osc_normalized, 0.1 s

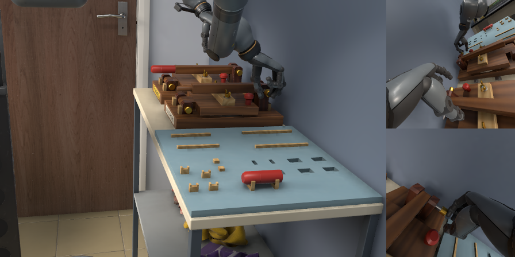R 649 -112 907, 10 -2 -99, 98 -18 10, 17, tips 17 30 123, 25 64 124, 6 64 125, -13 40 66. L 652 234 979, 8 -19 -98, -38 90 -21, 56, tips 17 3 124, 28 -95 125, 6 -44 75, -13 -41 66. Base. Camera -91 -1167 1246, 41 85 -34, 91 -41 6

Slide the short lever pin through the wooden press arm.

[0.004, 0.015, -0.001, 0.000, 0.000, 0.000, 0.65, 0.000, 0.000, 0.000, 0.000, 0.000, 0.000, 0.000, 0.000, 0.000, 0.000, 0.000, 0.000, 0.000, 0.000, 0.000, 0.000, 0.000, 0.000, -0.16, 0.000, 0.000, 0.000, 0.000, 0.000, 0.000, 0.000, 0.000, 0.000, 0.000, 0.000, 0.000, 0.000, 0.000, 0.000]
